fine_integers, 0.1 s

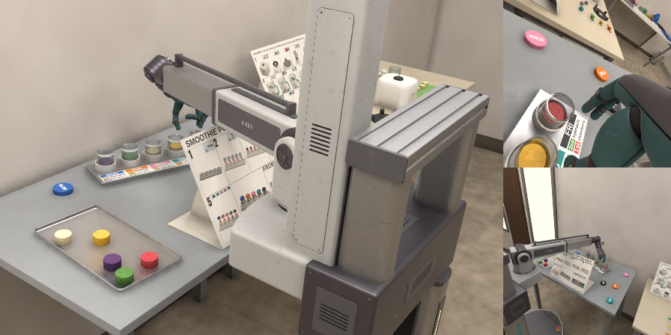R 716 -346 123, 0 0 -100, -45 -89 0, 58, tips 15 11 122, 23 84 123, 6 84 123, -9 32 78, -18 32 70. Base. Camera -549 1120 914, 51 -74 -44, -80 -59 6
71557,-34579,12255,-30554,7301,-20,5823,1468,1105,12205,2338,8442,12280,602,8414,12261,-856,3150,7846,-1809,3201,7022,0,0,0

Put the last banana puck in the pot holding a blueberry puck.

70757,-29416,12359,-30617,7034,-27,5866,1511,1047,12204,2332,8422,12281,598,8418,12257,-858,3148,7807,-1765,3224,7024,2,12,-1
